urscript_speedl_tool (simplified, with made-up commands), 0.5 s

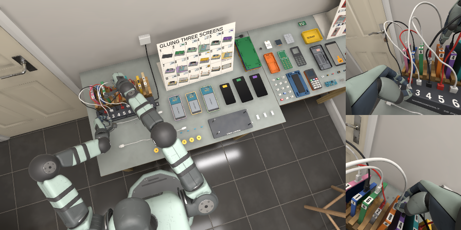R -266 1067 448, -35 94 -1, -22 -7 97, 0, tips 12 31 105, 13 48 105, 6 38 54, -8 36 48. L -306 1137 288, 32 79 53, 86 -1 -51, 5, tips 13 -27 104, 13 -50 105, 6 -38 53, -8 -36 47. Base. Camera 1253, 2 96 26, 100 -2 0

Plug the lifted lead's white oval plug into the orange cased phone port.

right: speedl(in_tool([-0.001, 0.000, 0.000, 0.00, 0.00, 0.00]), a=5)
right: rq_move(255)
right: set_thumb([0.000, 0.000, 0.000])
right: set_index([0.000, 0.000, 0.000])
right: set_middle([0.000, 0.000, 0.000])
right: set_ring([0.000, 0.000, 0.000])
left: speedl(in_tool([0.007, 0.018, 0.013, 0.03, -0.01, -0.02]), a=5)
left: rq_move(255)
left: set_thumb([0.000, 0.000, 0.000])
left: set_index([0.000, 0.000, 0.000])
left: set_middle([0.000, 0.000, 0.000])
left: set_ring([0.000, 0.000, 0.000])
set_base([0.000, 0.000, 0.000])
